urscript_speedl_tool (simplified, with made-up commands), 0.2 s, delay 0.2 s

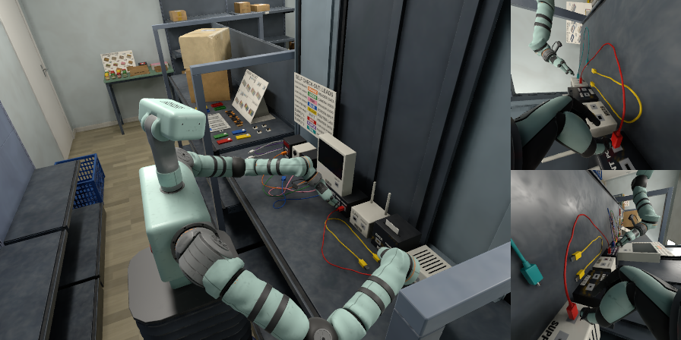R 382 796 667, 59 77 24, -37 0 93, 14, tips 13 21 104, 13 58 105, 5 37 62. L 263 801 989, 57 79 21, -35 0 94, 14, tips 13 -20 104, 13 -58 105, 5 -36 62. Base. Camera 882, -4 53 85, 100 7 0

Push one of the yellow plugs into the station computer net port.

right: speedl(in_tool([-0.001, -0.001, 0.002, 0.00, 0.00, 0.00]), a=5)
right: rq_move(211)
right: set_thumb([0.000, 0.000, 0.000])
right: set_index([0.000, 0.000, 0.000])
right: set_middle([0.000, 0.000, 0.000])
left: speedl(in_tool([-0.001, 0.000, 0.002, 0.00, 0.00, 0.00]), a=5)
left: rq_move(210)
left: set_thumb([0.000, 0.000, 0.000])
left: set_index([0.000, 0.000, 0.000])
left: set_middle([0.000, 0.000, 0.000])
set_base([0.000, 0.000, 0.00])
